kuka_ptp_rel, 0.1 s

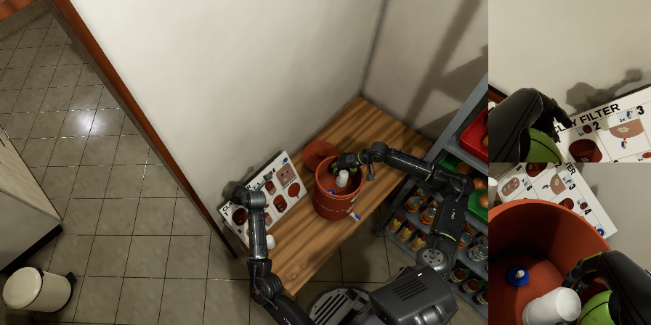R joints 66 75 -63 96 95 -59 -18, 497 -374 278, 0 -1 -100, 82 58 -1, 37, tips 12 21 124, 24 73 125, 6 72 125, -9 40 59, -21 40 54. L joints 84 3 -56 51 41 -85 52, 679 24 369, -3 -14 -99, -98 -19 6, 30, tips 15 -16 124, 15 -77 125, 7 -44 74, -10 -40 66, -21 -39 59. Torso joints 470. Base. Camera 194 260 1645, 42 -23 -88, -67 -74 -13

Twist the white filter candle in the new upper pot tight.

R: PTP_REL {A1 0.06, A2 0.19, A3 -0.29, A4 2.16, A5 -5.55, A6 -0.39, A7 9.25}
R: GRIP(22.0)
R: SET_thumb({thumb_x -1.5, thumb_y -7.1, thumb_z 1.9})
R: SET_index({index_x 1.0, index_y 2.9, index_z -0.2})
R: SET_middle({middle_x -0.1, middle_y 2.5, middle_z 1.1})
R: SET_ring({ring_x 0.0, ring_y -1.1, ring_z 1.2})
L: GRIP(29.4)
